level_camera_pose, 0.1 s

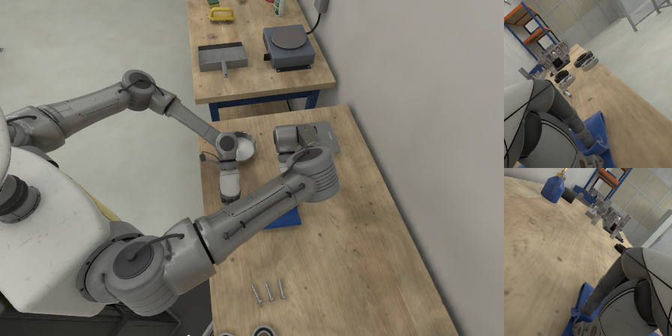R 149 880 393, 4 95 -30, 13 -30 -94, 0, tips 17 39 134, 17 62 135, 7 47 76, -11 44 68. L -82 881 359, 5 95 -30, -13 30 95, 2, tips 17 -38 133, 17 -65 135, 7 -47 74, -11 -45 68. Camera 1807, 0 86 51, 100 0 0
R537720348504595470513470406000t500500500i500500500m500500500r500500500 L479720340505595470487530595002t500500500i500500500m500500500r500500500

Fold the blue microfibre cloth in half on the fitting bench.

R537720353504596471512471405017t498487500i499513500m500500502r500499504 L479720344504596471488529595016t498510501i499492501m499500506r500501503
